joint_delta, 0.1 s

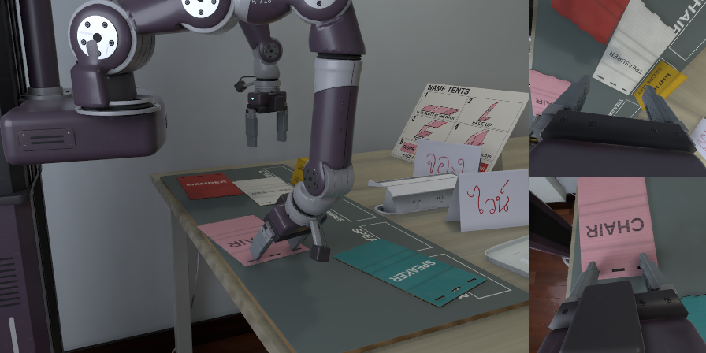R joints 26 70 4 109 -127 -38 -4, 327 -195 30, -16 63 -76, 97 25 0, 76. L joints -4 24 35 93 0 28 -63, 439 165 163, 0 0 -100, 92 40 0, 94. Torso joints 737. Base. Camera 29 -977 400, 32 91 -27, 94 -33 0

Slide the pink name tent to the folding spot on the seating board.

R471515484472420483538501 L500501500499500501499500 B500500500
